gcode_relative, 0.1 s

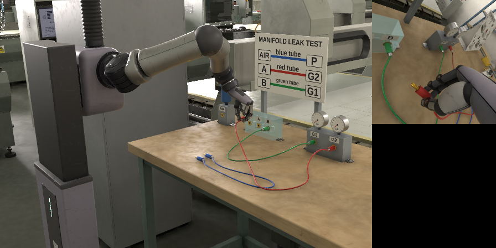R 490 -246 118, -2 9 -100, 45 -89 -10, 7, tips 12 27 105, 20 47 106, 4 46 105, -8 36 47. Base. Camera -588 -1392 569, 56 78 -29, 80 -59 -4

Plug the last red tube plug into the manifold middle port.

G91 G1 X-0.4 Y13.5 Z-13.1 A0.8 B-0.3 C-6.7 S0.0
